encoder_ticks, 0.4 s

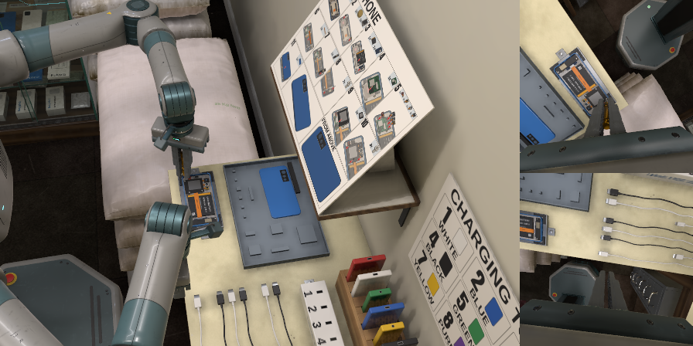R joints 92 58 -83 128 -84 96 -110, 473 -286 112, 0 0 -100, 0 -100 0, 8. L joints 85 27 -83 113 87 -96 -31, 528 69 62, 0 0 -100, -89 45 0, 10. Torso joints 627. Base. Camera 474 -846 1219, 17 59 -79, 98 -21 5
3094,2713,1100,3503,1088,3138,795,8,3009,2350,1104,3329,3039,956,1692,10,627,0,0,2048

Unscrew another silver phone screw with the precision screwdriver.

3090,2713,1098,3503,1084,3135,795,9,3016,2353,1089,3334,3037,969,983,0,630,0,0,2048
